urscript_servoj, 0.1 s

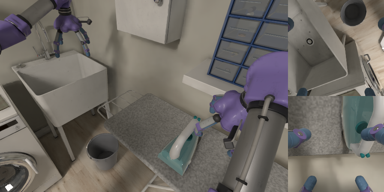R joints 38 44 84 98 -134 12, 658 -544 1075, 31 9 -94, 76 57 31, 129, tips 0 -74 179, 74 0 178, 0 75 179, -75 0 179. L joints 79 2 35 49 -142 140, 807 307 1142, 6 11 -99, -2 -99 -11, 195, tips 0 110 179, 110 0 179, 0 -110 179, -110 0 179. Camera 244 -458 1463, 70 36 -61, 48 -88 3
servoj([0.6710, 0.7649, 1.4633, 1.7101, -2.3447, 0.2136]) # right
rq_move(86) # right
set_thumb([0.000, -0.074, 0.179]) # right
set_index([0.074, 0.000, 0.178]) # right
set_middle([0.000, 0.075, 0.179]) # right
set_ring([-0.075, 0.000, 0.179]) # right
servoj([1.3789, 0.0273, 0.6040, 0.8520, -2.4704, 2.4446]) # left
rq_move(0) # left
set_thumb([0.000, 0.110, 0.179]) # left
set_index([0.110, 0.000, 0.179]) # left
set_middle([0.000, -0.110, 0.179]) # left
set_ring([-0.110, 0.000, 0.179]) # left

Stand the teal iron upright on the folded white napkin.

servoj([0.6635, 0.8268, 1.4411, 1.7463, -2.2868, 0.1609]) # right
rq_move(85) # right
set_thumb([0.000, -0.075, 0.179]) # right
set_index([0.075, 0.000, 0.178]) # right
servoj([1.3809, 0.0268, 0.5998, 0.8492, -2.4679, 2.4430]) # left
